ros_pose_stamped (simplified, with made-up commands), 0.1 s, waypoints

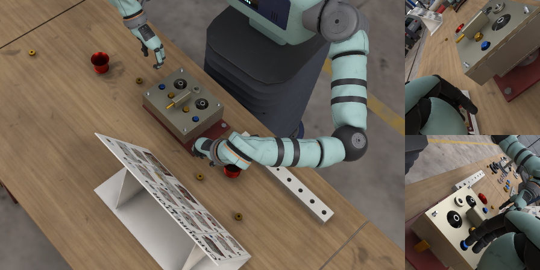R 393 -146 967, 6 1 -100, 9 100 1, 35, tips 13 15 104, 18 63 106, 3 63 105. L 506 150 902, 0 0 -100, -6 100 0, 20, tips 13 -16 104, 12 -62 106, 5 -37 62. Base. Camera 1057 512 2143, -42 -29 -86, -65 76 6
right_pose: {position: {x: 0.3929, y: -0.1458, z: 0.9668}, orientation: {x: 0.043, y: 0.999, z: 0.005, w: 0.028}}
right_gripper: {position: 0.0354}
right_thumb: {thumb_x: 0.0129, thumb_y: 0.0154, thumb_z: 0.1041}
right_index: {index_x: 0.0179, index_y: 0.0634, index_z: 0.1056}
right_middle: {middle_x: 0.0034, middle_y: 0.0633, middle_z: 0.1050}
left_pose: {position: {x: 0.5056, y: 0.1495, z: 0.9018}, orientation: {x: 0.029, y: -1.000, z: 0.000, w: 0.001}}
left_gripper: {position: 0.0204}
left_thumb: {thumb_x: 0.0128, thumb_y: -0.0164, thumb_z: 0.1044}
left_index: {index_x: 0.0124, index_y: -0.0623, index_z: 0.1057}
left_middle: {middle_x: 0.0051, middle_y: -0.0366, middle_z: 0.0619}
base: {forward: 0.0000, left: 0.0000, turn_left: 0.000}

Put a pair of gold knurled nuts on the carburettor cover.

right_pose: {position: {x: 0.3917, y: -0.1656, z: 0.9569}, orientation: {x: 0.043, y: 0.999, z: 0.000, w: 0.008}}
right_gripper: {position: 0.0353}
right_thumb: {thumb_x: 0.0131, thumb_y: 0.0153, thumb_z: 0.1041}
right_index: {index_x: 0.0180, index_y: 0.0635, index_z: 0.1056}
right_middle: {middle_x: 0.0034, middle_y: 0.0627, middle_z: 0.1049}
left_pose: {position: {x: 0.5093, y: 0.1483, z: 0.8939}, orientation: {x: 0.042, y: -0.999, z: -0.003, w: 0.002}}
left_gripper: {position: 0.0199}
left_thumb: {thumb_x: 0.0129, thumb_y: -0.0164, thumb_z: 0.1045}
left_index: {index_x: 0.0123, index_y: -0.0621, index_z: 0.1057}
left_middle: {middle_x: 0.0048, middle_y: -0.0369, middle_z: 0.0613}
base: {forward: 0.0004, left: 0.0005, turn_left: 0.000}
